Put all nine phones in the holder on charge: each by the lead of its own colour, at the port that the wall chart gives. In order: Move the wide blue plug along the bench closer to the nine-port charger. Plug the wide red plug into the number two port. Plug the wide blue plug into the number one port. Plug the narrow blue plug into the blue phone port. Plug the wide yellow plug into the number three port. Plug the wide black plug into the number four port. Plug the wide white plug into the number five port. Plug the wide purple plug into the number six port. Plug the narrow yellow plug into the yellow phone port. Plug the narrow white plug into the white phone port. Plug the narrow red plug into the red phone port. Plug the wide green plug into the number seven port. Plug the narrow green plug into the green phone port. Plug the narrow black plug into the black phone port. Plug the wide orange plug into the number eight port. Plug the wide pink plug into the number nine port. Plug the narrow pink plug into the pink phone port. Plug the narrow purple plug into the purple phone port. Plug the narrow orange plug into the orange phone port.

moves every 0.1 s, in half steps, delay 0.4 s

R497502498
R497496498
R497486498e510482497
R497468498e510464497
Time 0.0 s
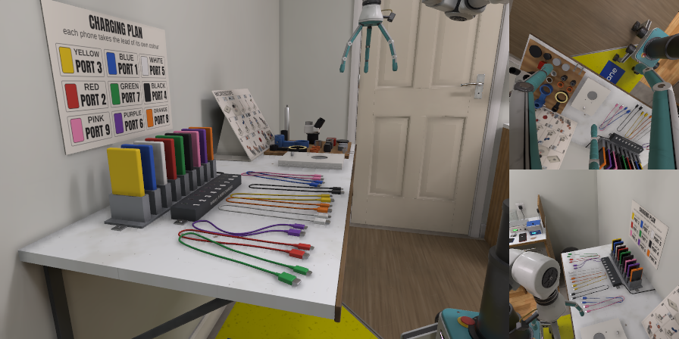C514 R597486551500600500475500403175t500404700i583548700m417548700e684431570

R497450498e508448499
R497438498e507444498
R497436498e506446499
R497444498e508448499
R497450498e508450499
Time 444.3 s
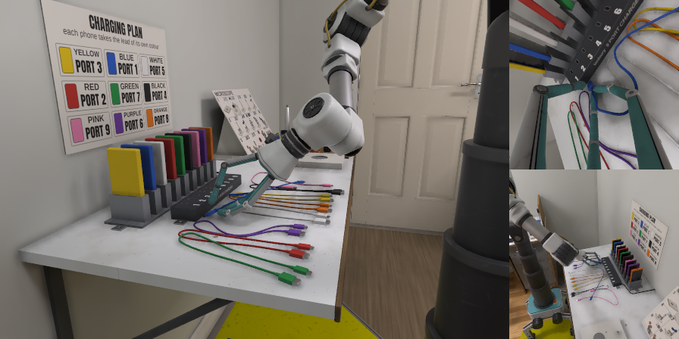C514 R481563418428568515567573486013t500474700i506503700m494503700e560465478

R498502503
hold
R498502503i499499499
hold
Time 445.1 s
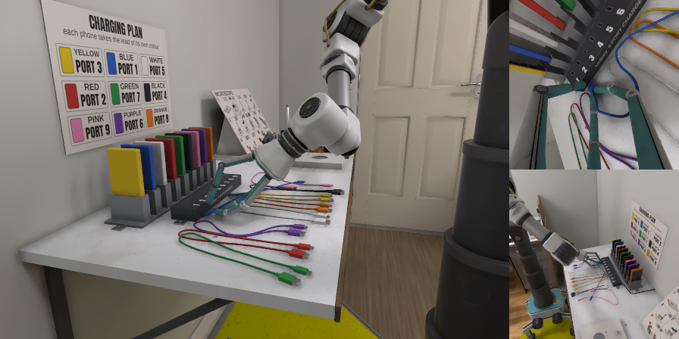C514 R479563418428568514567573486013t500474700i505503699m494503700e560465478

Ri501497503
Ri502497502
Ri503497502m501499499
R496502502i504497501
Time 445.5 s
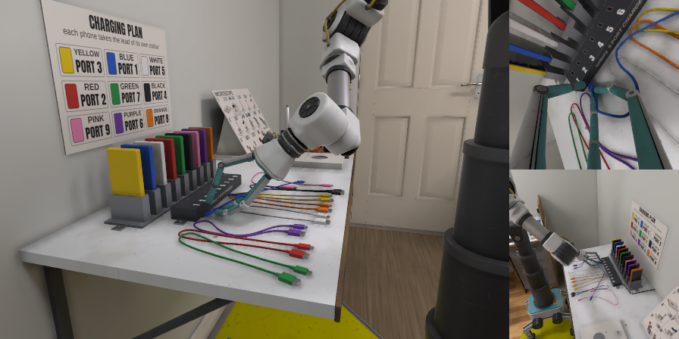C514 R480563418428568514567573486013t500474700i505503699m494504700e560465478

Ri505498500
Ri506499499
R499504502i506501498
Ri504503499
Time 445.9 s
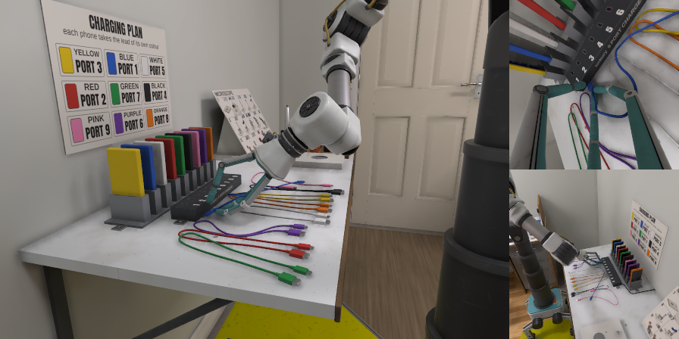C514 R480563418429568514567573486012t500474700i505502700m495503699e560465479

Ri499504500
Ri494503502
Ri495500501
Ri497498501
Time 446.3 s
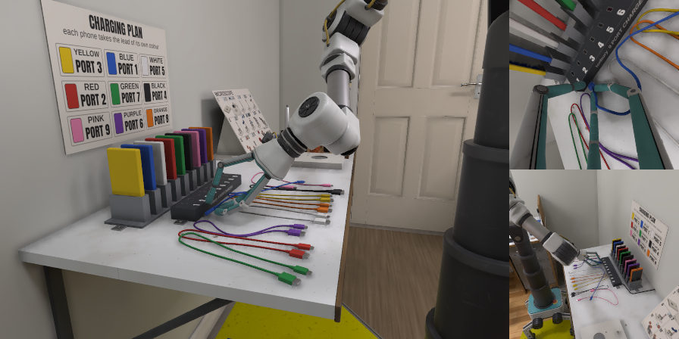C514 R479563418428568515567573486016t500474700i510503698m495503699e560465478

Rt500513501
Ri500498500
Rt500514499
Rt500507499
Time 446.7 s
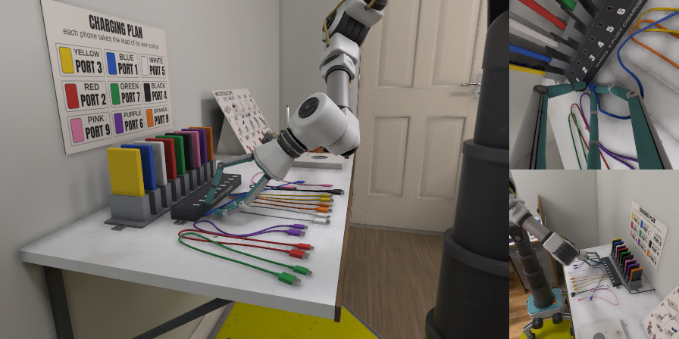C514 R479563418428568514567573486013t500474700i506505700m495503699e560465478

Rt500505499
Rt500506499i499498499m500500501
Rt500508498i498497498
Rt500508498i498496497m500498501
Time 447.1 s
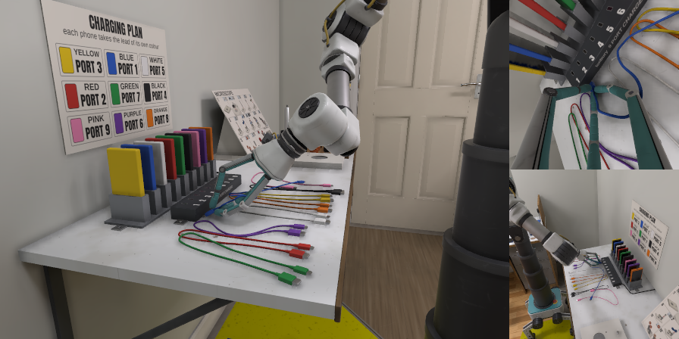C514 R479563418428568514567573486004t500489700i506504700m495503699e560465478

Ri497494497m500496500
Rt500505498i495492496m501495498
Rt500502498i493490496m502494496
hold
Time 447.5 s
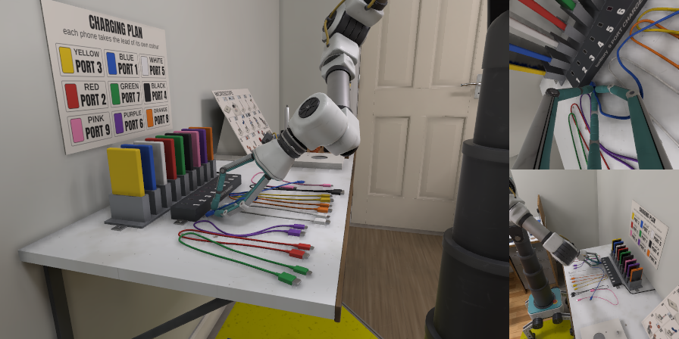C514 R479563418428568514567573486003t500493700i507505700m494505701e560465478

hold
hold
R503498500t500500501i497501501m503506502
R506496499t500500502i496501501m505509503
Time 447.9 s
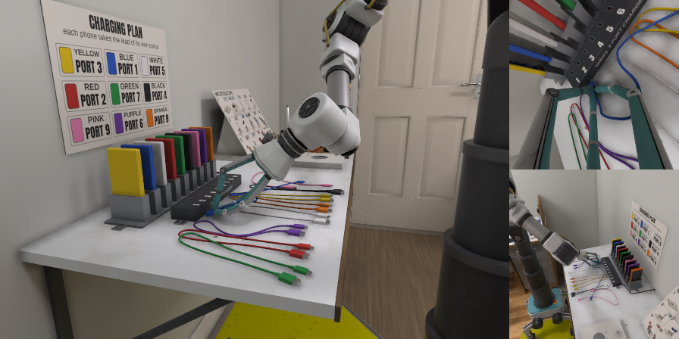C514 R479563418428568514567573486003t500492699i507503699m493500698e560465478

R508494499t500500502i495500501m506511503
R511492498i494498500m506505501
R514488498i497498499m500497499
R517484498t500500499i501499499m497492498
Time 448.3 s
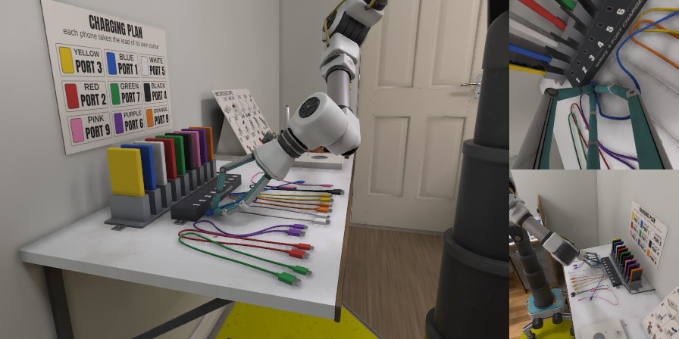C514 R480563418428568515567573486004t500491700i506505700m494506701e560465479

R520476497i503501499m497492498
R522472494
hold
R508490499
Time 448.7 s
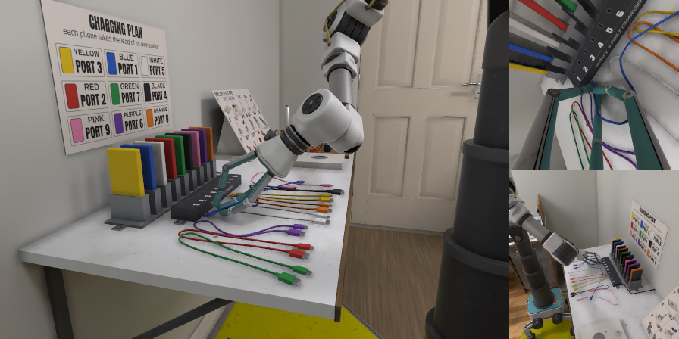C514 R481561418428568514567573486002t500491701i503502700m496509701e561464480

R504498501
hold
hold
hold
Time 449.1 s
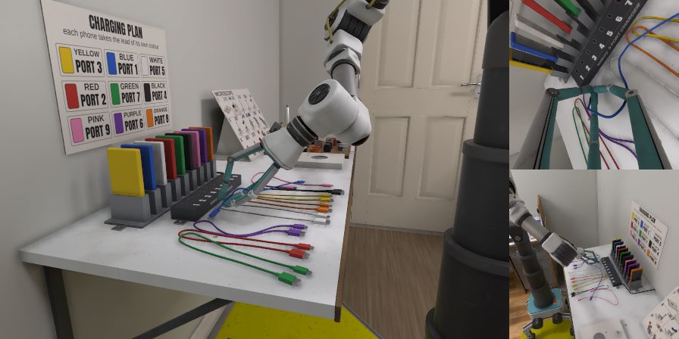C514 R484557417428568514567573486002t500491700i506503700m494504700e561463481

hold
R510506497499502494500
R518512496498504489500
R523514492496504485500
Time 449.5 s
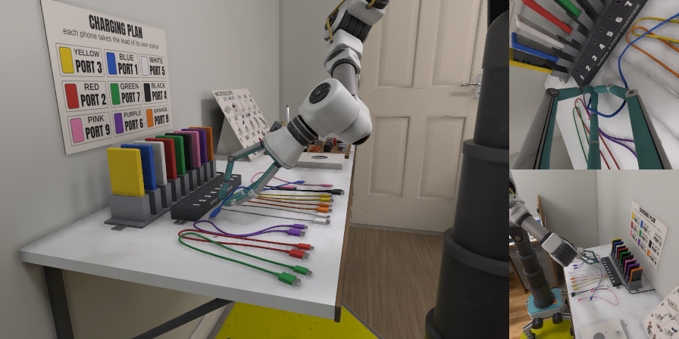C514 R484557417428568514567573486002t500491700i506503700m494504700e562463481

R525516494495504484500
R526516492495504484500
R528516493496506482500
R526516492496506482500
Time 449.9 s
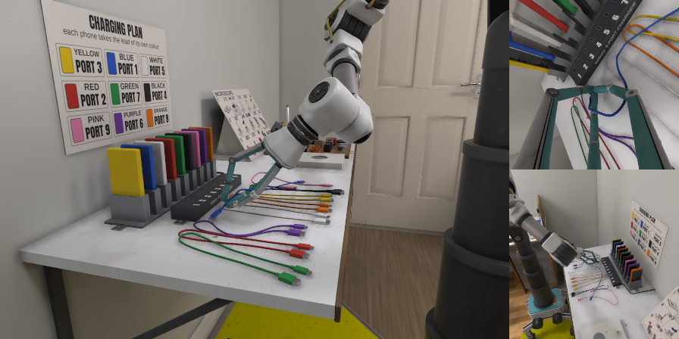C514 R486559416432572515570569485002t500491700i506503700m494504700e561463481

R525514494498506483500
R518510496498504489500
hold
hold
